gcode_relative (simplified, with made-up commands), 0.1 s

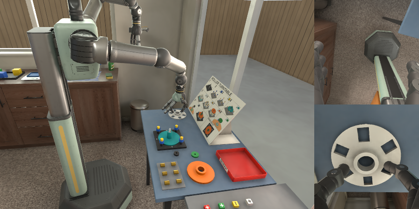R 626 -72 36, -1 0 -100, -100 8 1, 55, tips 0 -37 144, 23 100 131, 0 35 146, -23 103 129. L 420 271 415, 0 0 -100, 0 -100 0, 126, tips 0 76 145, 23 -74 147, 0 -74 147, -23 -74 147. Base. Camera 91 -1064 696, 31 82 -48, 94 -34 4

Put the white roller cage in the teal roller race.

T1 G91 G1 X0.1 Y-1.1 Z-4.6 A0.0 B0.0 C0.0 S55.9
T2 G91 G1 X0.0 Y-0.3 Z0.1
